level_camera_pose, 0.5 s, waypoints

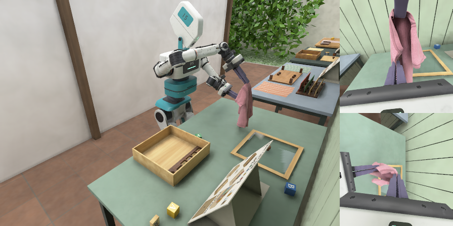R 470 436 1182, 60 75 -28, 47 -62 -63, 3. L 484 584 1216, 77 35 -54, -59 4 -81, 3. Base. Camera 801, -1 48 88, 100 3 0
R617609545560575472547438437003 L621646554577535446441504419003 B500500500

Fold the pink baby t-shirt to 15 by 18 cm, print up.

R617609546553578467549440437001 L628641561567546441426527438001
